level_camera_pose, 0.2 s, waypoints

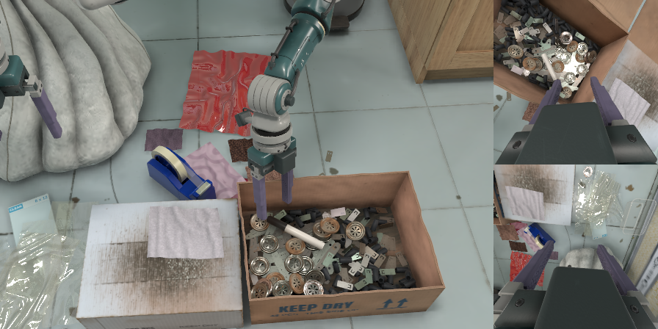R -340 588 449, 0 100 0, -100 0 -6, 80. L 47 798 436, 6 94 -35, -75 -19 -64, 54. Camera 986, 0 84 55, 100 1 0
R415647362500600500400500494080 L512700359506594465425481436054

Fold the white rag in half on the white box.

L494700356501597474409490459067
